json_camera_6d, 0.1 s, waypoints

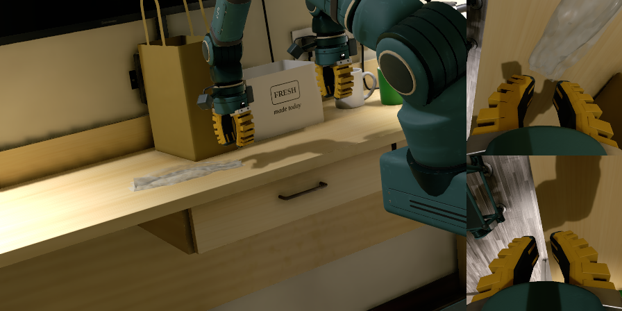R 218 -135 1652, 14 96 26, -50 -15 85, 18. L 5 -34 1648, 14 96 26, -71 -9 70, 26. Camera 444, -14 -96 -26
{"right": {"position": [0.218, -0.135, 1.652], "rotation": [-0.852, 0.247, -0.461, -0.504, -0.154, 0.850], "gripper": 0.018}, "left": {"position": [0.005, -0.034, 1.648], "rotation": [-0.695, 0.277, -0.663, -0.706, -0.086, 0.703], "gripper": 0.026}}

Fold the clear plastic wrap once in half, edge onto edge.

{"right": {"position": [0.218, -0.135, 1.652], "rotation": [-0.853, 0.242, -0.462, -0.505, -0.159, 0.849], "gripper": 0.016}, "left": {"position": [0.006, -0.033, 1.648], "rotation": [-0.700, 0.276, -0.659, -0.701, -0.085, 0.708], "gripper": 0.024}}
